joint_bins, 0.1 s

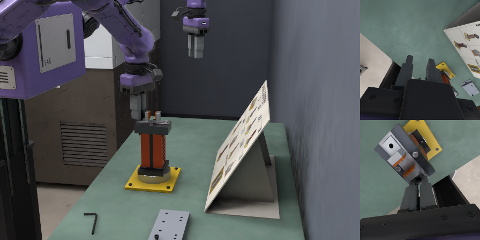R joints 125 10 56 113 100 65 87, 373 8 204, 0 0 -100, -35 -94 0, 9. L joints 147 65 40 109 78 106 -134, 458 338 331, 0 0 -100, 72 -69 0, 28. Torso joints 823. Base. Camera 838 -1147 593, -27 91 -31, 96 28 0

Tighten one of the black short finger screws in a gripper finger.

128 128 128 128 128 128 132 0 128 128 128 128 128 128 128 76 128 128 128 128
